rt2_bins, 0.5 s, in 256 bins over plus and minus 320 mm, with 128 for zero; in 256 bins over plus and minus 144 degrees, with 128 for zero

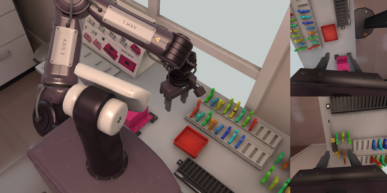R 570 -311 184, 0 0 -100, -1 100 0, 55. L 429 106 267, 0 1 -100, -97 23 0, 55. Base. Camera -77 -233 1038, 46 44 -77, 69 -72 0

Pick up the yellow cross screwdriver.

0 128 128 128 128 128 128 128 128 128 128 128 128 128 128 128 112 128
